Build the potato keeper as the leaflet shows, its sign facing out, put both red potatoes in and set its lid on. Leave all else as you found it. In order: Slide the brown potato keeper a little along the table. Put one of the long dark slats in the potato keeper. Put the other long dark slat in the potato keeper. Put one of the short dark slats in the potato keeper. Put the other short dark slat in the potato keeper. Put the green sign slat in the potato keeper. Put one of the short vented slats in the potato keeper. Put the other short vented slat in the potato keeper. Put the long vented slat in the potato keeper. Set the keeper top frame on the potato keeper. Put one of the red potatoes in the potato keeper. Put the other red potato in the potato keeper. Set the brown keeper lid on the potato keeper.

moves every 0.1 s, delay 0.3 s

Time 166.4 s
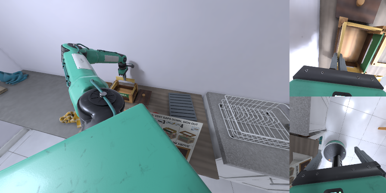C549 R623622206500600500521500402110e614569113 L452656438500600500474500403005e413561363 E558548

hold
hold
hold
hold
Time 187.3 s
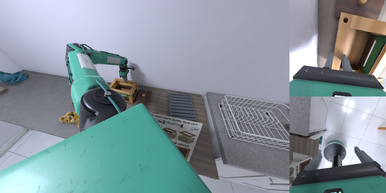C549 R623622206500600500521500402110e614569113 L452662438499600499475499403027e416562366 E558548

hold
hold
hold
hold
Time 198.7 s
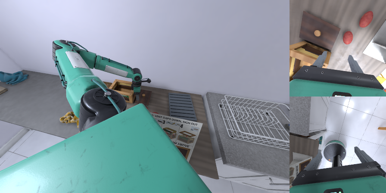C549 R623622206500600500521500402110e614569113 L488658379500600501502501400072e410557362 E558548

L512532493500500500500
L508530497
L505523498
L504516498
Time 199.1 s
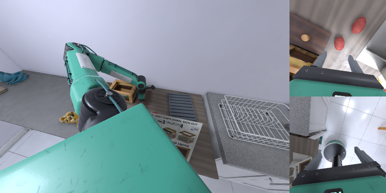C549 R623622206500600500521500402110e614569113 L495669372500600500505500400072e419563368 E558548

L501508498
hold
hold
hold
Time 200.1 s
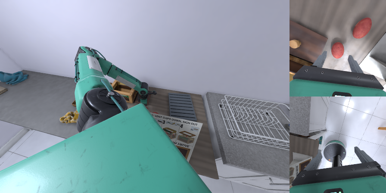C549 R623622206500600500521500402110e614569113 L498678371500600500505500400072e423567370 E558548

hold
L499503499
L499507498500499500500
L499512499500498500500
L499515500500497500500
L499517499500496500500
L499517498500497500500
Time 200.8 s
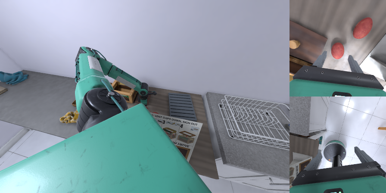C549 R623622206500600500521500402110e614569113 L498681371500600500506500400072e425569371 E558548

L499513499501498500500
L500507499
L499503499500499500500
L499500500
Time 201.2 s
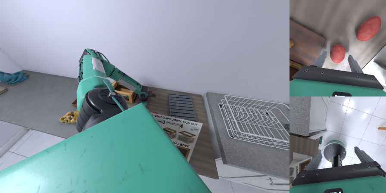C549 R623622206500600500521500402110e614569113 L498687371500600500510500401072e427571372 E558548

hold
hold
hold
hold
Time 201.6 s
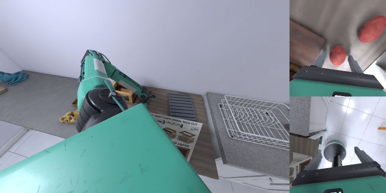C549 R623622206500600500521500402110e614569113 L498690371500600500511500401072e428572372 E558548

hold
L499500499
hold
hold
L499499500
hold
L499499499500500500495
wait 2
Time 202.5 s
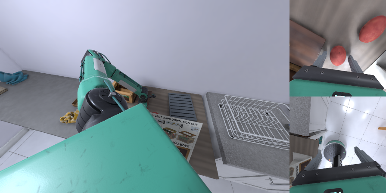C549 R623622206500600500521500402110e614569113 L497690371500600500511500401072e428572372 E558548

L500499499500500500495
hold
L499499500500500500495
L499499500
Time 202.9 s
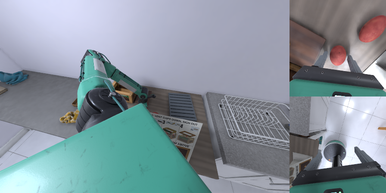C549 R623622206500600500521500402110e614569113 L497690371500600500511500401062e428572372 E558548

L499499499500500500495
hold
L500499499500500500495
hold
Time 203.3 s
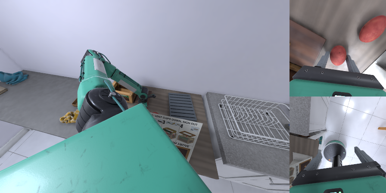C549 R623622206500600500521500402110e614569113 L497690371500600500511500401052e428572372 E558548

hold
hold
L499499499501500500495
hold
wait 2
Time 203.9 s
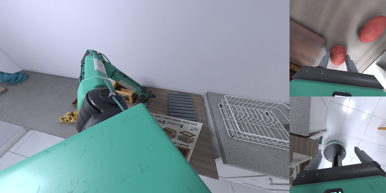C549 R623622206500600500521500402110e614569113 L498690371500600500511500401051e428572372 E558548

L499490500
L499479499
L500466499
L501457498
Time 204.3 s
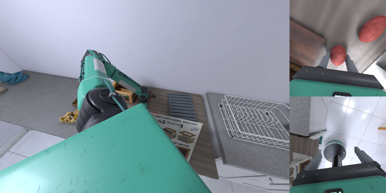C549 R623622206500600500521500402110e614569113 L497690371500600500511500401050e428572372 E558548

L501452498
L499453499
L495457502
L490463506e479489487
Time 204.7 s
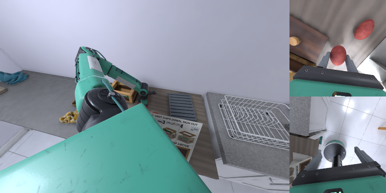C549 R623622206500600500521500402110e614569113 L498674371500600501511501401050e420565368 E558548

L483473512499502500500
L476482519499505500500
L469490525500506500500e480489484
L464495527500506500500
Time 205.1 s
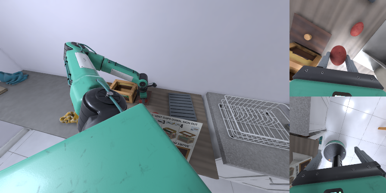C549 R623622206500600500521500402110e614569113 L495656373500600500511500401050e411558363 E558548

L464497528500506500500
L465498528501506500500
L465499529501506500500e489495489
L463498530500506500500
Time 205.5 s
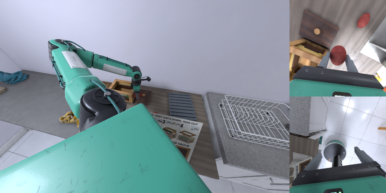C549 R623622206500600500521500402110e614569113 L482652384500600499502499400050e403553356 E558548

L463498530500507500500
L463498528501507500500
L464499528501506500500
L464498529500506500500e496503497
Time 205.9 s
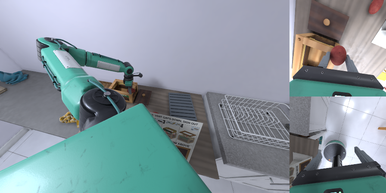C549 R623622206500600500521500402110e614569113 L466652397500600499493499400050e399551351 E558548

L465497529500506500500
L466497529501506500500
L467501527501506501500
L471505523500505500500
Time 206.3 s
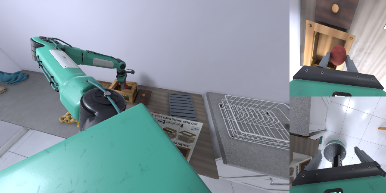C549 R623622206500600500521500402110e614569113 L451653410501600499483499401050e397552349 E558548

L481515515500503500500
L492522507
L498522501
L500517498
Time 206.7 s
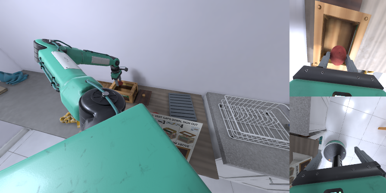C549 R623623206500600500521500402110e614569113 L439654421501600499476499403050e399553351 E558548

L499508498
hold
hold
hold
